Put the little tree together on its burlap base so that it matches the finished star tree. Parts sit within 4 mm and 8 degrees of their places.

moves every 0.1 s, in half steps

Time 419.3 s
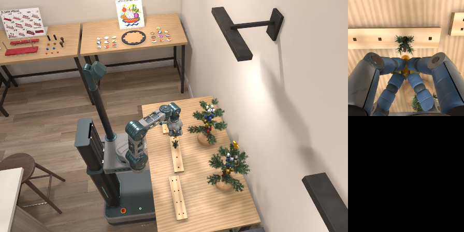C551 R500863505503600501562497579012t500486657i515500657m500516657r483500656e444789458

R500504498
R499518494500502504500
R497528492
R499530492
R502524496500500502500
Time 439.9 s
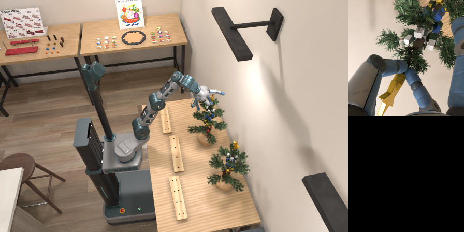C551 R559804527562578512483498599000t500490656i598500655m500509657r403500656e471797522

hold
hold
hold
hold
R500488498
R502476498
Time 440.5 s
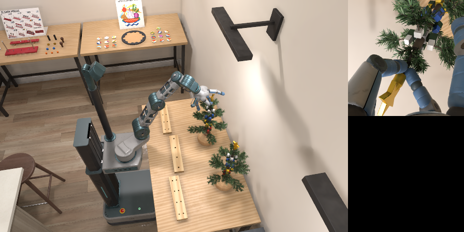C551 R559804527561578512483499599000t500490656i598500655m500509657r403500656e470797521

R500468496
R498468498
R498478500
hold
hold
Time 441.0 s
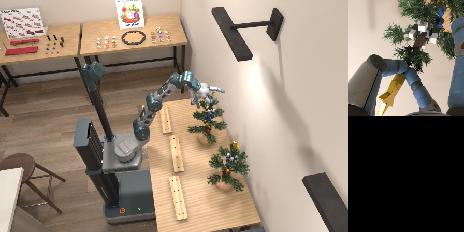C551 R558798527561578511483499599000t500490656i598500655m500509657r403500656e467794517

R502498500502500498500
hold
hold
hold
R500500500500498500500
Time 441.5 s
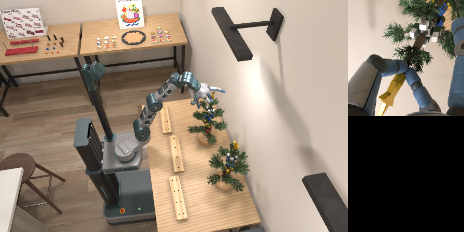C551 R559798527562578512483498599000t500490656i598500655m500509657r403500656e467794517

R504502500500496500500
R508506499500496500500
R506508499
R502506500
R500506498
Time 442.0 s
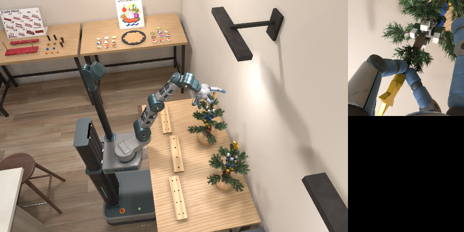C551 R560799527562578513481498598000t500490656i598500655m500509657r403500656e470795517

R500506498
R500506500
R500508500
R502510498
R502500500
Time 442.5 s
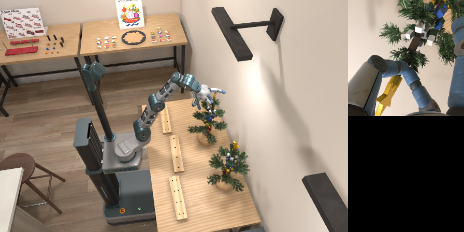C551 R560801526562577513481498598000t500492655i598500655m500506655r403500656e471796518

Ri499500500
hold
hold
hold
hold
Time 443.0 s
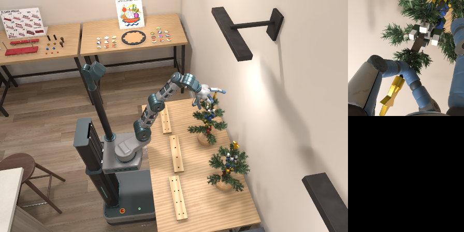C551 R560800526562578513481498598000t500492655i597500656m500506655r403500656e470795517

hold
Rt500499502i521500488m500500502r479500488
Rt500501502i527500482r473500482
Ri524500484
Rt500501500m500498499
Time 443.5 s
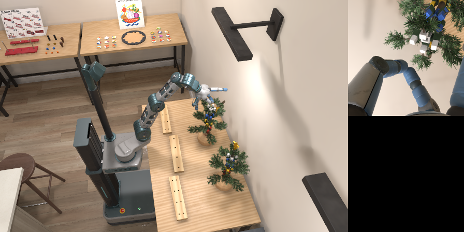C551 R560800526562578513481498598000t500491658i619500642m500508658r380500642e470795517

R502498498t500505497i502500498m500491495r498500498
R500488498500498502500t500509495i494500505m500485492r504500503
R498482498t500510494m500483490r507500506
Ri493500505r507500505
R498494500i493500505r507500505
